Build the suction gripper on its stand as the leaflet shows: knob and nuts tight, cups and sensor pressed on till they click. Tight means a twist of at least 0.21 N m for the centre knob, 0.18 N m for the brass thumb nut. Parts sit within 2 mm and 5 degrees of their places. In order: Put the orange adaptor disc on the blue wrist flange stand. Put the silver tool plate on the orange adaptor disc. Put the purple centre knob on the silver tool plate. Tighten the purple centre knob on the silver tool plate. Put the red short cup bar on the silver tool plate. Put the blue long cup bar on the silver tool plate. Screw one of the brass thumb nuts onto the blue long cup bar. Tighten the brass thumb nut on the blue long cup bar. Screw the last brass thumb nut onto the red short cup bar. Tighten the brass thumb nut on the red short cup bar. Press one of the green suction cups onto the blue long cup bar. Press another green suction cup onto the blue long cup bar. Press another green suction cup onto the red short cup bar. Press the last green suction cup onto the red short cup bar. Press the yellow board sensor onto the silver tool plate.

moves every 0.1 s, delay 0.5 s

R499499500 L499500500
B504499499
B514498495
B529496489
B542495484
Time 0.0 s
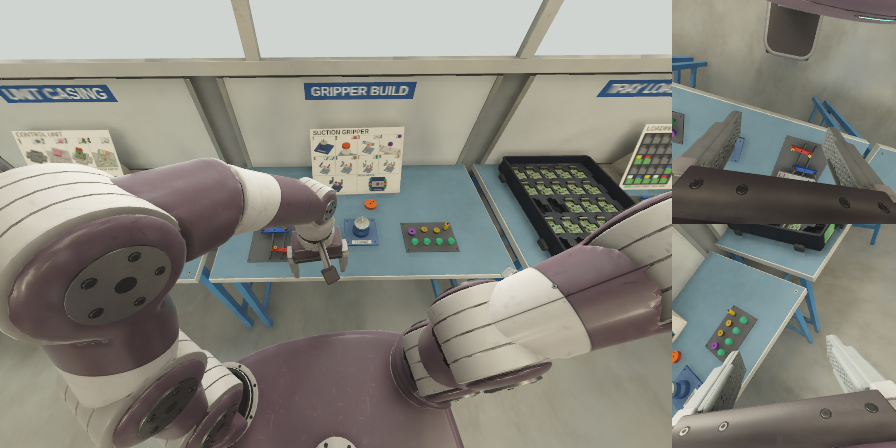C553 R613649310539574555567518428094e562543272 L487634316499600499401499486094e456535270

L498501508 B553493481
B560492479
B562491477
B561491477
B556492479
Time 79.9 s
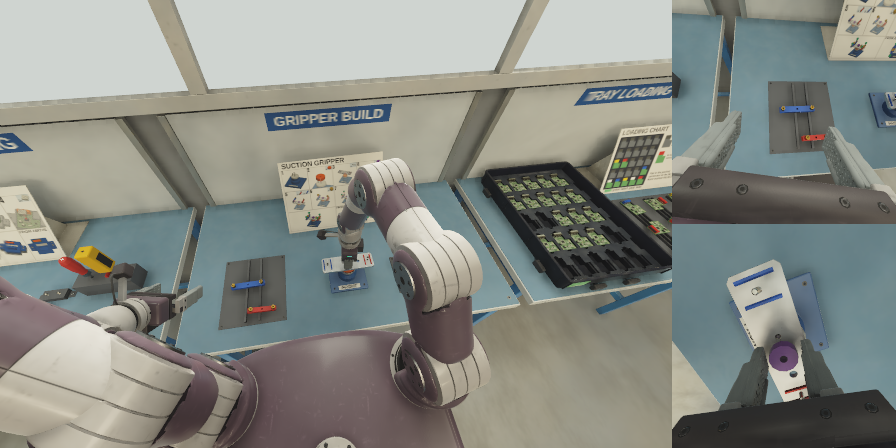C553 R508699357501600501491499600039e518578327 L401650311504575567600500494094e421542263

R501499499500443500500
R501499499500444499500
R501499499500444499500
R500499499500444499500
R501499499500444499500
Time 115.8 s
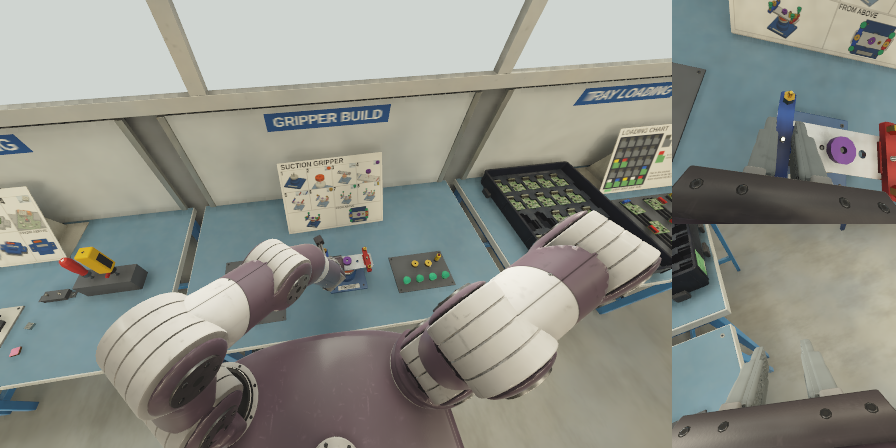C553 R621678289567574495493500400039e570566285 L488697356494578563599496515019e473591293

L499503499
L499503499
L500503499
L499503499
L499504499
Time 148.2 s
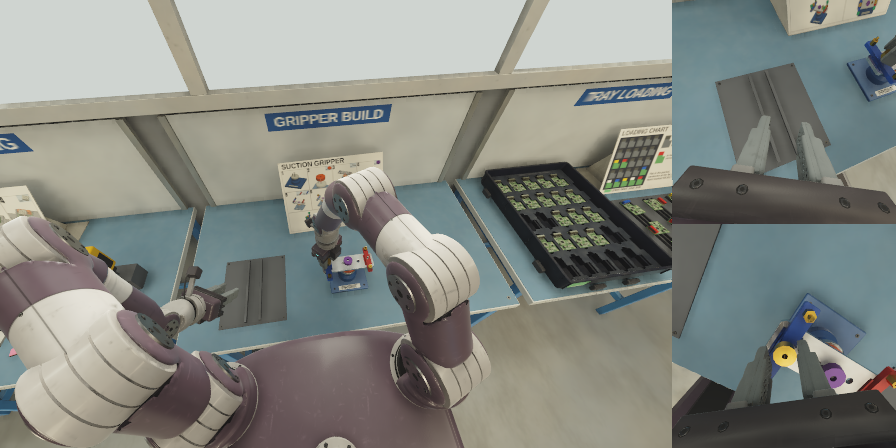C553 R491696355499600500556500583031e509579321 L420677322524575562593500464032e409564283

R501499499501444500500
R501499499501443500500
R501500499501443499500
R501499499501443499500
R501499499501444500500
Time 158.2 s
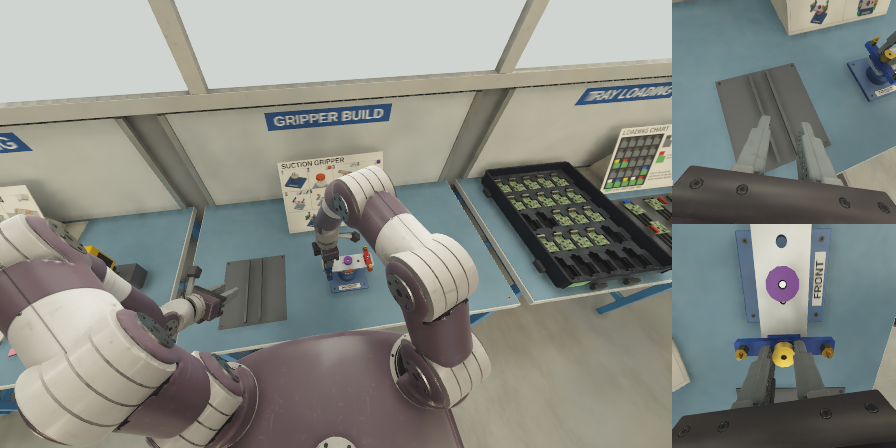C553 R491696355499600500521501402025e509578321 L420676322524575562593500464032e409564283

R501500498498555501500
R501500498499555501500
R501500498499555501500
R501500498499555501500
R501500498498553501500
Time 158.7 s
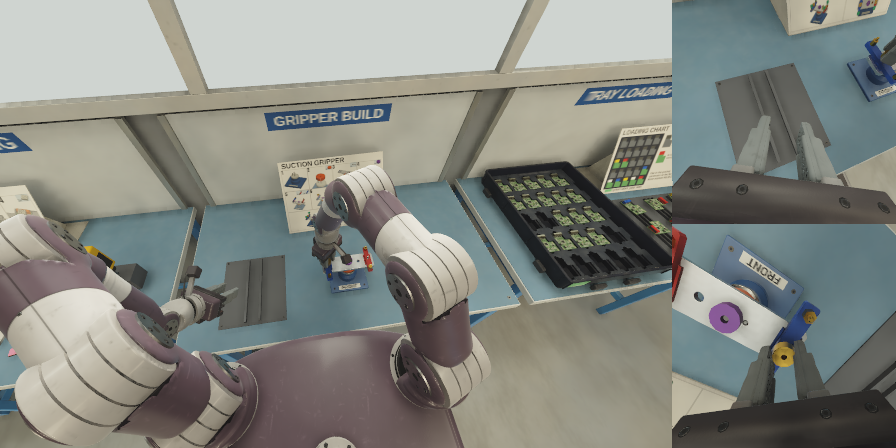C553 R491696355499600501430500429025e508578321 L420676322524575562593500464032e409564283

R501500498499540501500
R501500498500527501500
R501500498500520501500
R501500498500518501500
R501500498500518501500
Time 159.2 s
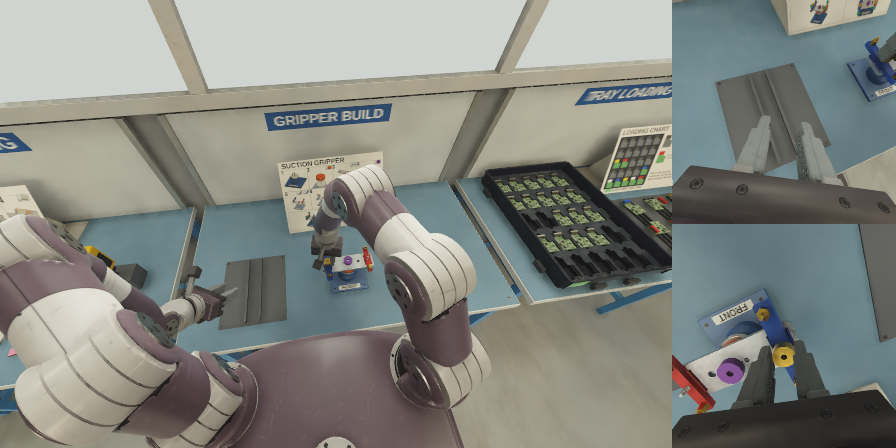C553 R491696355500600501402500519025e508578322 L420676322524575562593500464032e409564283

R501500498499519501500
R501500498499523501500
R501500498499528500500
R501500498500531500500
R501500498499532500500
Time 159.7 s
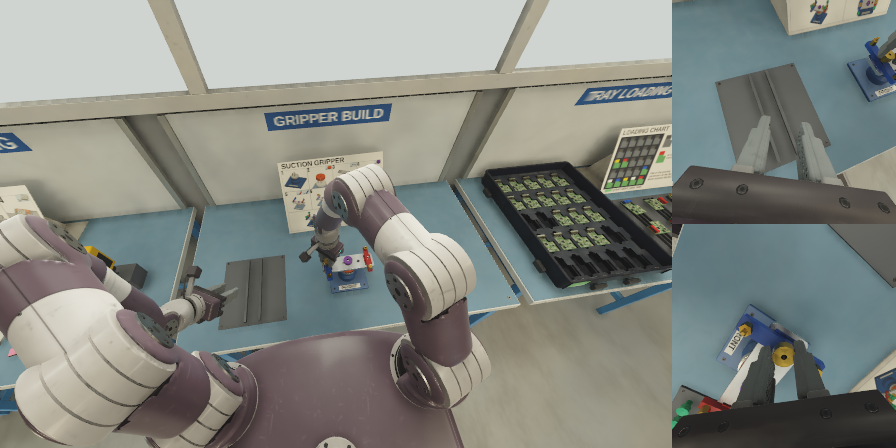C553 R491696355499600500421499561025e508578322 L420676322524575562593500464032e409564283

R500499498499532501500
R500499498499532501500
R501499498499532500500
R501499498499531500500
R501499499500524500500
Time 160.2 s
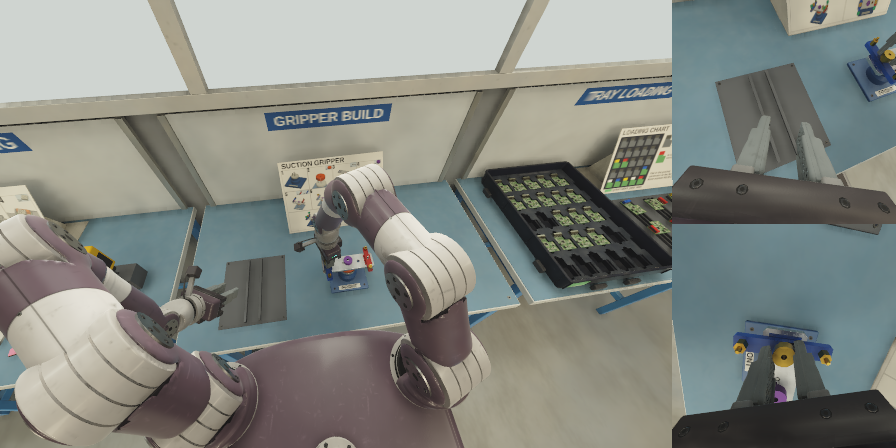C553 R491696355499600500458499591025e508578322 L420676322524575562593500464032e409564283

R501499499500491500500
hold
hold
hold
hold
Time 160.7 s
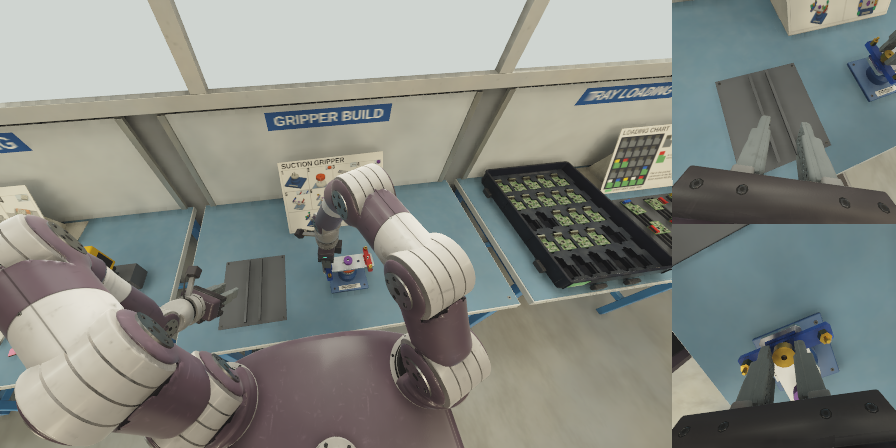C553 R491696354499600500513500599025e508578322 L420676322524575562593500464032e409564283

R501499499500515500500
R501499499500527500500
R501499499500522500500
R501499499500509500500
hold
hold
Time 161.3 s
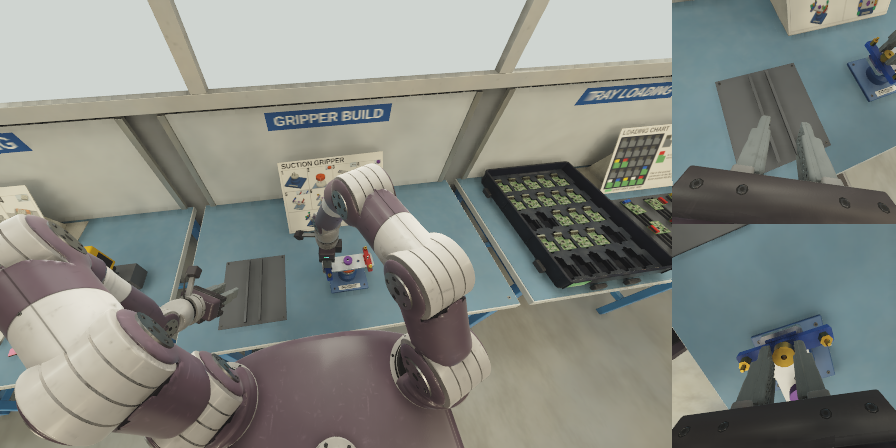C553 R491696355499600500500500600025e508578322 L420676322524575562593500464032e409564283

hold
R501499499500509501500
R501499499500519501500
R501499499500523500500
R501499499500521500500
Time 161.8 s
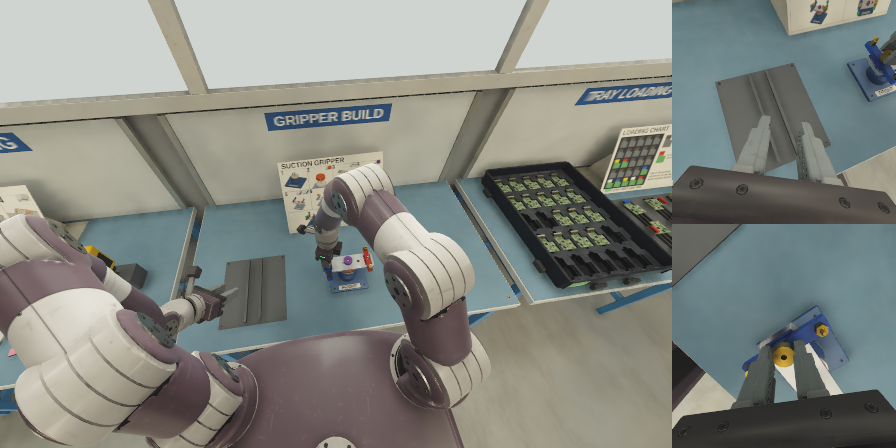C553 R491696355500600500527500596024e508578322 L420676322524575562593500464032e409564283

R501499499500514500500
hold
hold
hold
hold
R501499499500501500510
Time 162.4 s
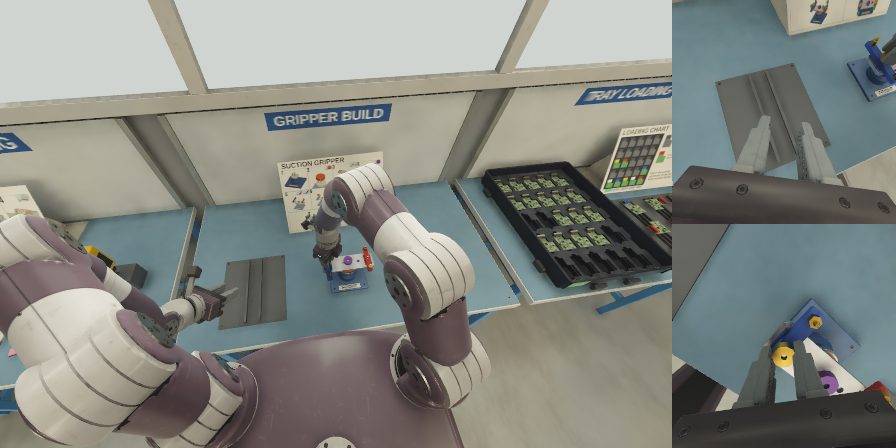C553 R491696355499600500552500585023e508578322 L420676322524575562593500464032e409564283

R501499499500501500508
hold
hold
hold
hold
R501499499500478500500
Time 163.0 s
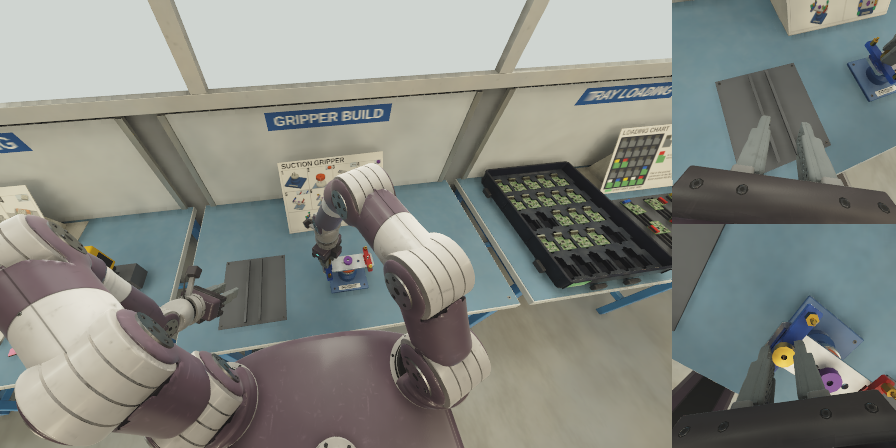C553 R491696355499600500557500582033e508578322 L420676322524575562593500464032e409564283

R501499499500456500500
R501499499501446500500
R501500499501445500500
R501500499501445500500
R501499499501446500500
R501499500501446500500
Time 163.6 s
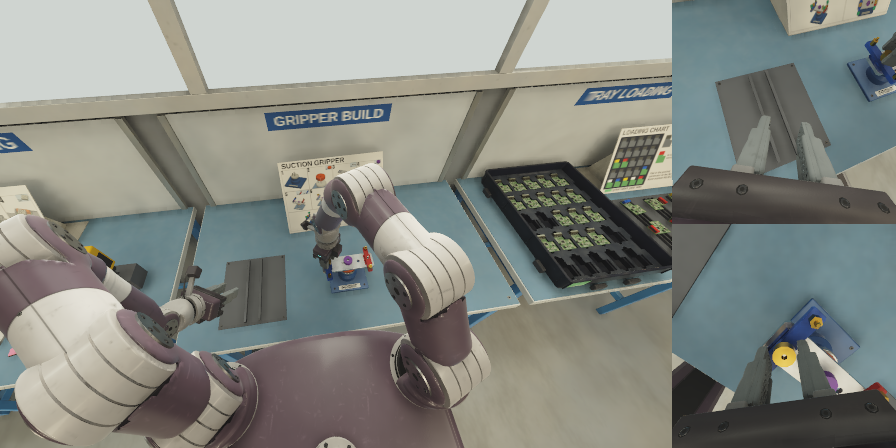C553 R491696355499600500539500592031e508578322 L420676322524575562593500464032e409564283

R501499499501446500500
R501499499501446499500
R501499499501446499500
R501499499501445500500
R501499499500445500500
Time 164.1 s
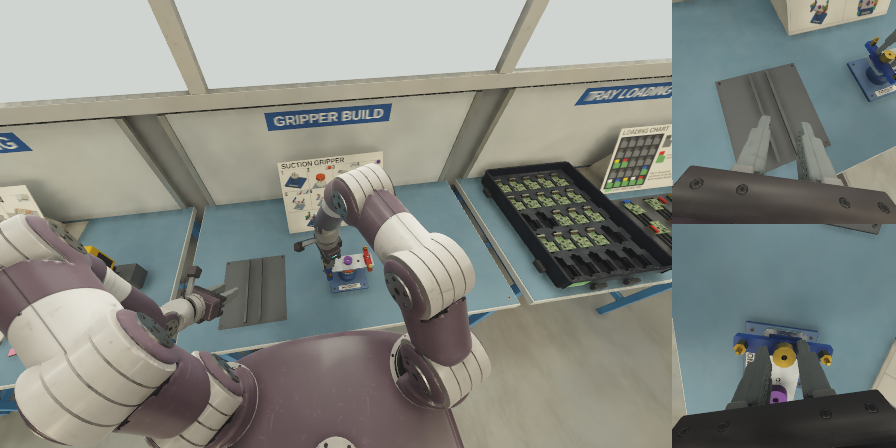C553 R491696355499600500445499584031e508578322 L420676322524575562593500464032e409564283

R501499499501445499500
R501500499501446499500
R501500499501446500500
R501499499501446500500
R502499499501446500500
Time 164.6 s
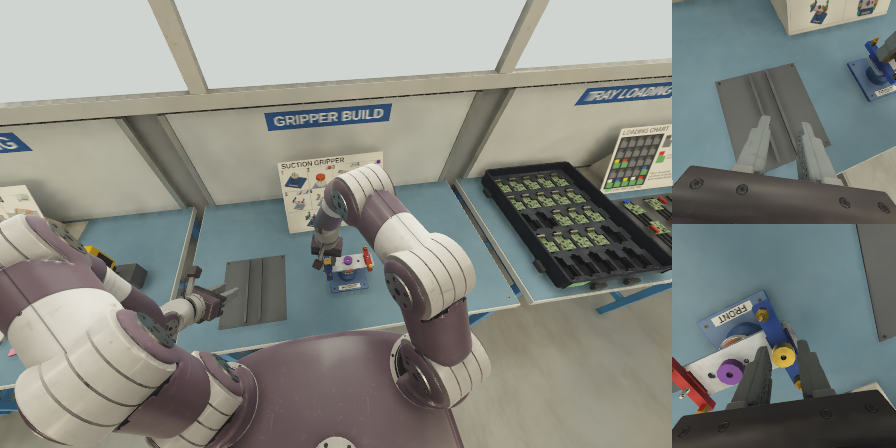C553 R491696355499600500400499500031e508578322 L420676322524575562593500464032e409564283

R502499499501445499500
R501500499501445499500
R501499499501446500500
R501499499501446500500
R501499499501449500500
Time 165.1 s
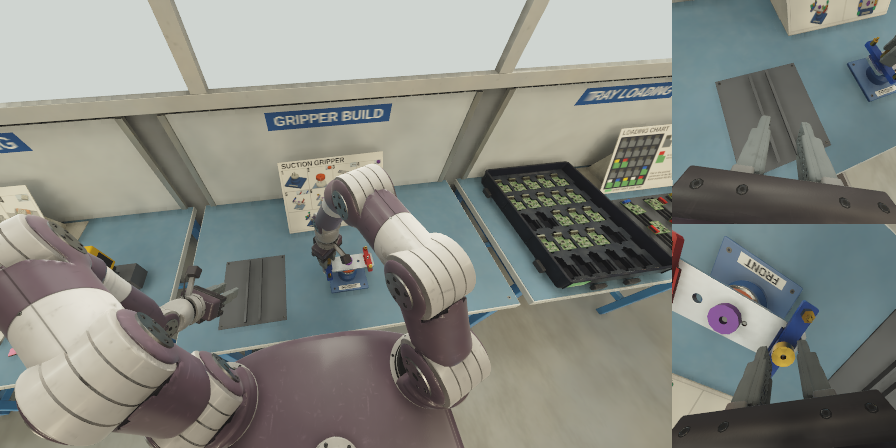C553 R491696355499600500444500417031e508578322 L420676322524575562593500464032e409564283

R501500499501467500500
hold
hold
R501499499500500500500
hold
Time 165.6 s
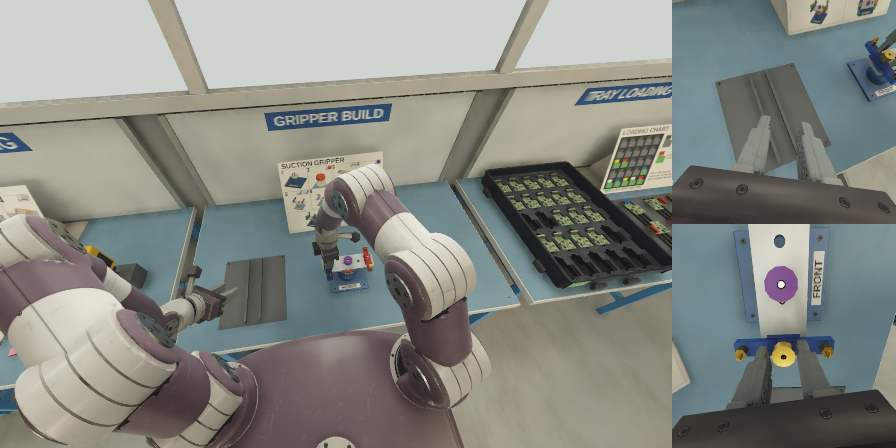C553 R491696355499600500538500407031e508578322 L420676322524575562593500464032e409564283

hold
R501490499500500500508
R502480499
R507471500500501500500
R515469500
R531479504500502500500
R546493506500504500500
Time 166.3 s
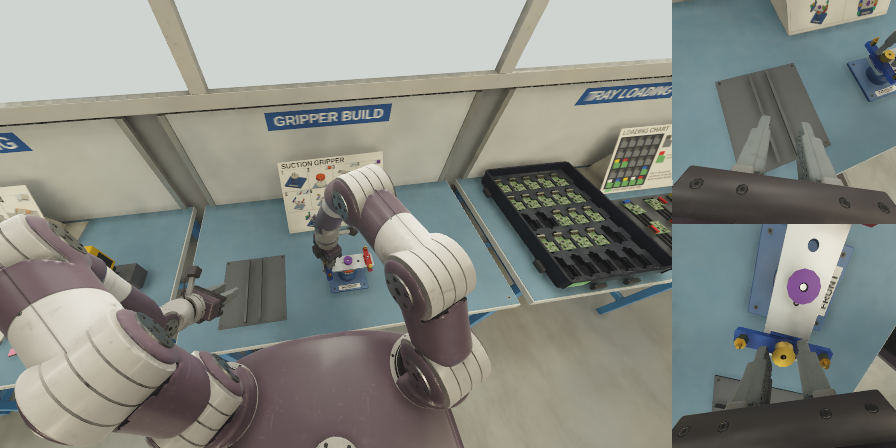C553 R491696355499600500556501417031e508578322 L420676322524575562593500464032e409564283

R554504507500504499500
R555509507500504499500
R554510507500504499500
R554510506500504499500
R555511506500504499500
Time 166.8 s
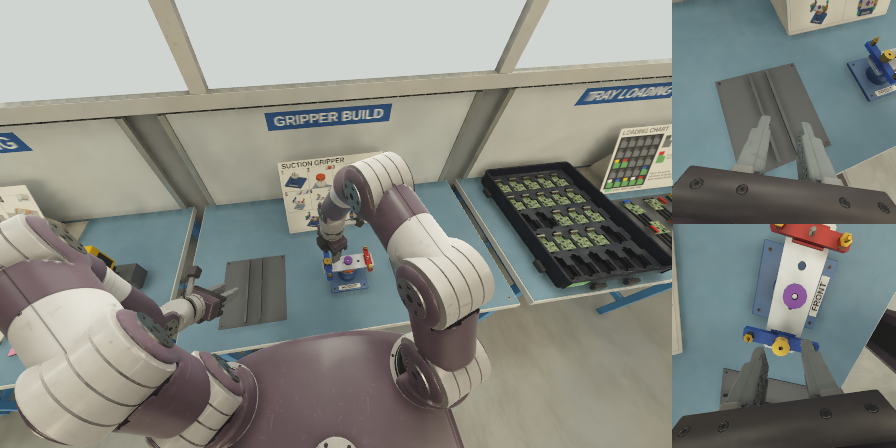C553 R497684355499600500554501416039e514569319 L420676322524575562593500464032e409564284

R555511506500504499500
R555511506501504499500
R555511506501504499500
R555511507501504499500
R554511507500504498500
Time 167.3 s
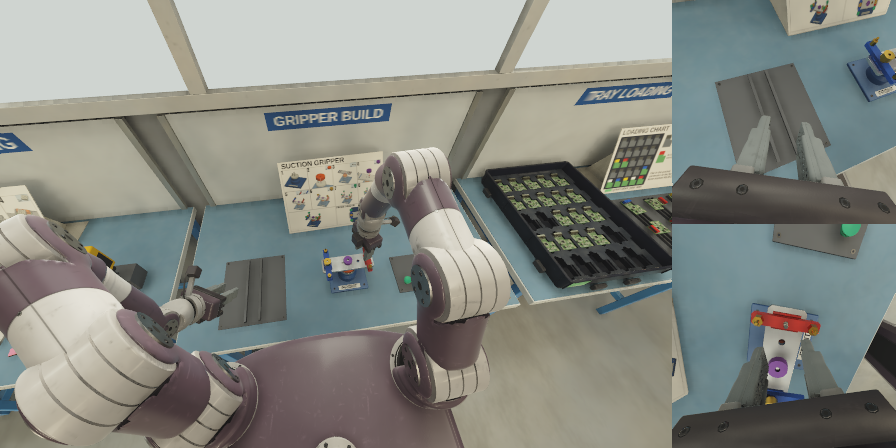C553 R524688359499600500548501412039e530570323 L420676322524575562593500464032e409564283

R553511507500504498500
R552510507500504499500
R549510506501504499500
R545510505501504499500
R539511504
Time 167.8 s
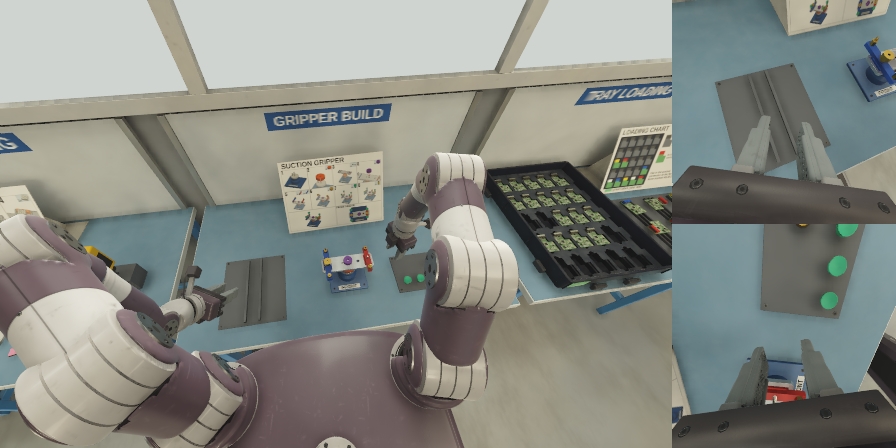C553 R552694362498600500542501409039e547575327 L420676322524575562593500464032e408564283

R533513503500502499500
R524517503500502499500
R516519502501502499500
R509519501
R503517500
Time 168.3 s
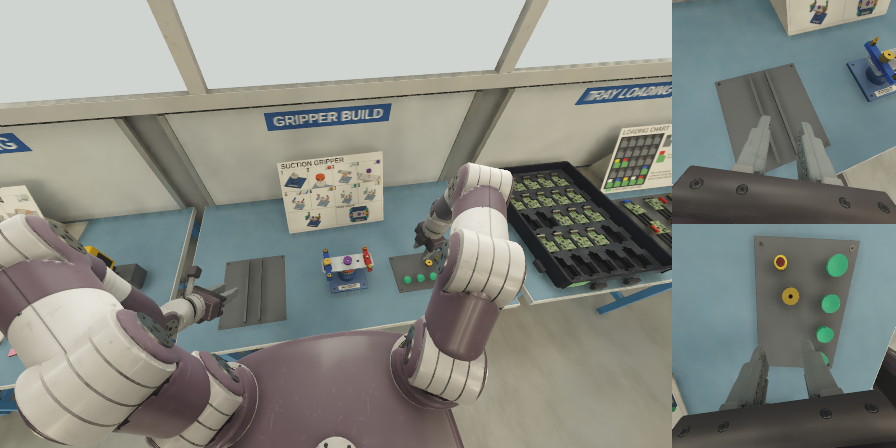C553 R577699365499600500535501406039e563583329 L420676322524575562593500464032e408564283

R500513499500500499500
R500509499
R500505499
hold
hold
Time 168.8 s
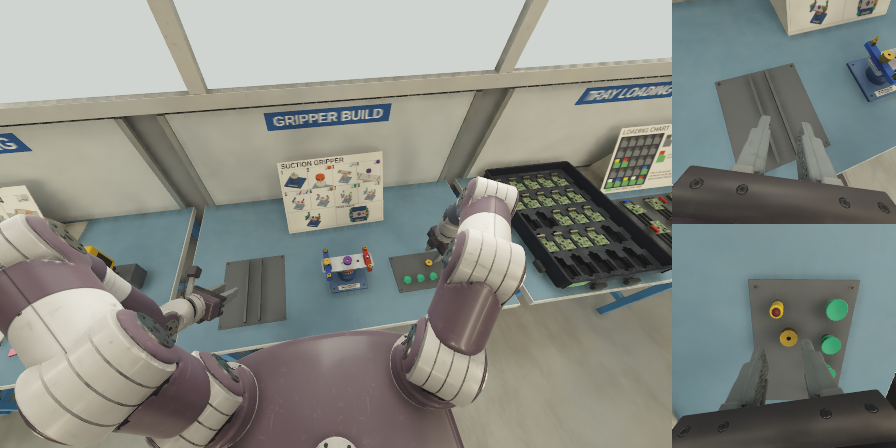C553 R588708366499600500532501405039e570593330 L420676322524575562593500464032e408564283

hold
hold
R499499499
R498499499
hold
